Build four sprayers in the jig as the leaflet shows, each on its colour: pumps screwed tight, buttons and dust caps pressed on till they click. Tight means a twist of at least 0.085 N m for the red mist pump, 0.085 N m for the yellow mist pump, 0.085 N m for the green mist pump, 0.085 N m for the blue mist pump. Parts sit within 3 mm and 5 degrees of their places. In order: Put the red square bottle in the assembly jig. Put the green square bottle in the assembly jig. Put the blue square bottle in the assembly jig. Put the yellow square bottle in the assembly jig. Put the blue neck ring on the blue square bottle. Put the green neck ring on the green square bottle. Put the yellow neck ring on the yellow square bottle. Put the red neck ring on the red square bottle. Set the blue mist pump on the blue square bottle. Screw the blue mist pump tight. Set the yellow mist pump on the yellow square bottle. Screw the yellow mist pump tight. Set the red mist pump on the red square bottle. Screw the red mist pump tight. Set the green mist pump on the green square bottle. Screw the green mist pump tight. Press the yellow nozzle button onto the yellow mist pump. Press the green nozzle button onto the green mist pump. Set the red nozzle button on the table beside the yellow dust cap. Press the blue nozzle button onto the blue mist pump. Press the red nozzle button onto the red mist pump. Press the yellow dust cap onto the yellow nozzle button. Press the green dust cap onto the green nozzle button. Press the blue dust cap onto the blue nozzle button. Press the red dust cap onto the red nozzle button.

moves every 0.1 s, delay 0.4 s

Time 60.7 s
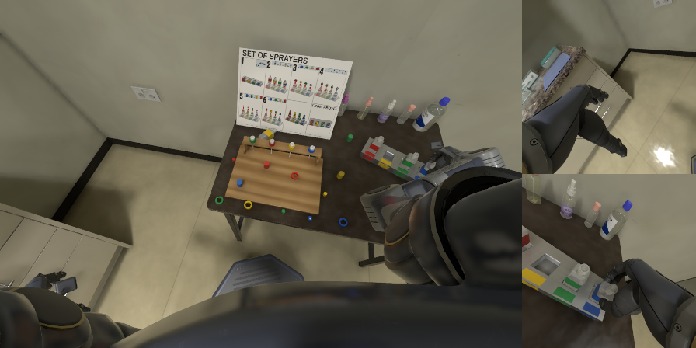C562 R655667345498600503556499583028t515526624i524569625m506569625r489543556l478542551e573618289 L387645245500600500580500440096t515512623i521394624m504394625r487393622l472396602e475624219

R499499499t500498500i500502500m499501500
Rt500497500i500503500m500503500
Rt500497500i500503500m500503500
Rt500492500i500507500m500508500r500499502l500499501
Rm500507500r501496504l501497503
Rm500504500r500499505l500499504
Rr500499503l501498504
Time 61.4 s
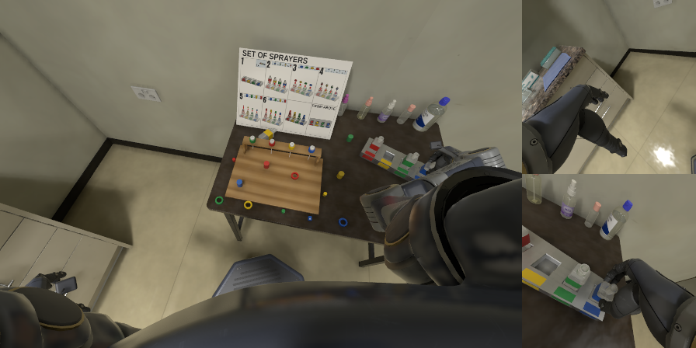C562 R654667345498600503556499583034t515523624i524572625m506572625r489543556l478542551e573618289 L387645245500600500580500440096t515512623i521394624m504394625r487393622l472396602e475624219

Rr500501505l501499506
hold
hold
R500495499r500500502
R501489499
